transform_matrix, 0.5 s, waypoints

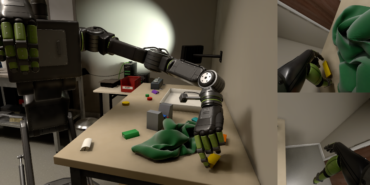R 521 -70 295, 0 0 -100, 100 0 0, 96, tips 15 -12 123, 21 106 124, 4 106 125, -13 107 122, -28 104 102. L 664 352 23, 35 13 -93, -37 93 0, 48, tips 15 -4 124, 15 -90 125, 6 -43 74, -10 -40 66, -22 -39 59. Base. Camera 1008 -81 346, -84 47 -26, 49 87 0
right matrix: 0.000 1.000 -0.003 0.521 1.000 0.000 -0.002 -0.070 -0.002 -0.003 -1.000 0.295; gripper: 0.096; thumb: 0.015 -0.012 0.123; index: 0.021 0.106 0.124; middle: 0.004 0.106 0.125; ring: -0.013 0.107 0.122; little: -0.028 0.104 0.102
left matrix: -0.863 -0.365 0.350 0.664 -0.340 0.931 0.134 0.352 -0.375 -0.004 -0.927 0.023; gripper: 0.048; thumb: 0.015 -0.004 0.124; index: 0.015 -0.090 0.125; middle: 0.006 -0.043 0.074; ring: -0.010 -0.040 0.066; little: -0.022 -0.039 0.059
base: 0.000 0.000 0.000

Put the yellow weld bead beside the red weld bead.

right matrix: 0.000 1.000 -0.004 0.521 1.000 0.000 -0.002 -0.070 -0.002 -0.004 -1.000 0.295
left matrix: -0.862 -0.365 0.350 0.663 -0.339 0.931 0.135 0.352 -0.375 -0.003 -0.927 0.016; gripper: 0.044; thumb: 0.015 -0.010 0.124; index: 0.015 -0.084 0.125
